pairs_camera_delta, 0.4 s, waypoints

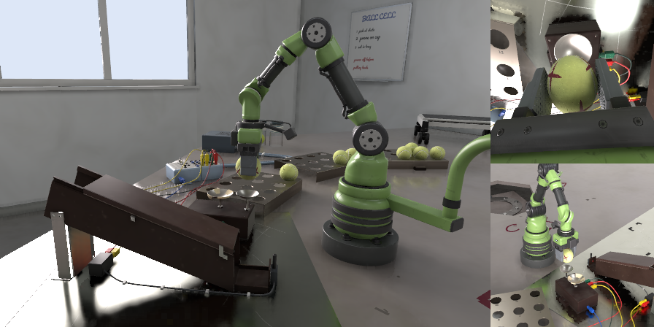R 11 10 906, -2 97 24, -11 24 -96, 53. Camera 413, 2 -97 -25

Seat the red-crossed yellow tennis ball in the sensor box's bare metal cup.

position x=-1 y=+48 z=+11 rotation rx=-0.1 ry=-0.1 rz=+0.3 grip=-2
